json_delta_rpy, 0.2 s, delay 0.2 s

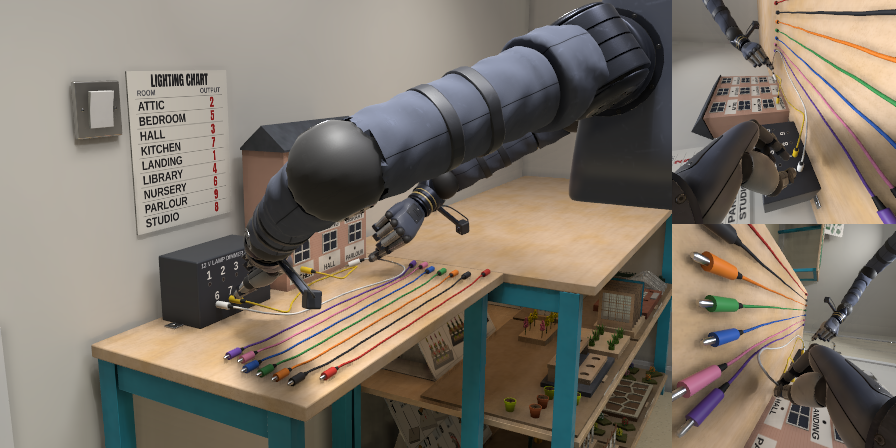R 600 -166 822, 67 38 -64, -49 87 0, 0, tips 15 43 126, 17 54 126, 6 44 67, -10 42 60, -22 40 54. L 588 236 854, 77 2 -64, -8 99 -7, 4, tips 15 -33 124, 16 -61 125, 7 -44 74, -10 -41 66, -21 -39 59. Base. Camera -183 1057 1199, 57 -79 -21, -81 -58 -1

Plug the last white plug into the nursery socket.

{"right": {"position": {"x": -3.6, "y": -2.9, "z": -1.8}, "rotation": {"roll": -0.1, "pitch": 0.1, "yaw": -4.9}}}
